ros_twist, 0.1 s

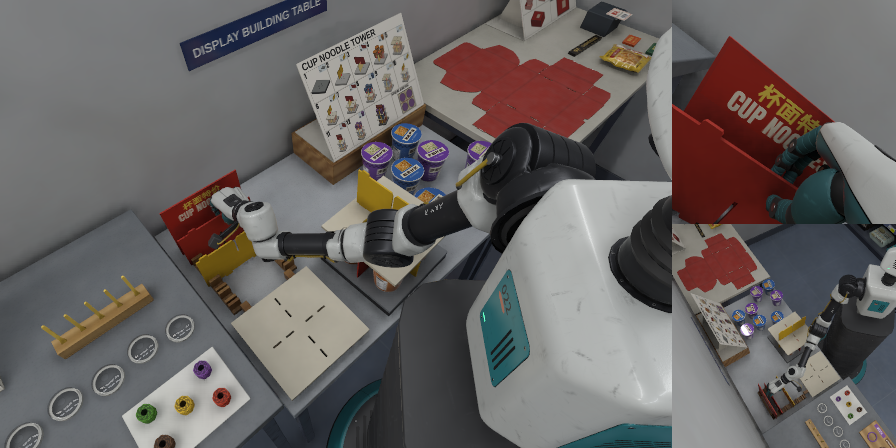R 567 -487 122, 29 -29 -91, 64 -65 41, 14, tips 15 32 124, 24 61 126, 7 61 126, -10 40 66, -21 39 59. Base. Camera 231 164 975, 3 -60 -80, -100 -5 0

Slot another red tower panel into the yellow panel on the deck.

twist: {linear: {x: 0.000, y: 0.000, z: 0.000}, angular: {x: 0.00, y: 0.00, z: 0.00}}
gripper: {position: 0.004}
thumb: {thumb_x: 0.000, thumb_y: 0.010, thumb_z: 0.001}
index: {index_x: -0.009, index_y: -0.021, index_z: 0.001}
middle: {middle_x: 0.000, middle_y: -0.014, middle_z: 0.001}
ring: {ring_x: 0.000, ring_y: 0.000, ring_z: 0.000}
little: {little_x: 0.000, little_y: 0.000, little_z: 0.000}
cmd_vel: {linear: {x: 0.000, y: 0.000}, angular: {z: 0.00}}
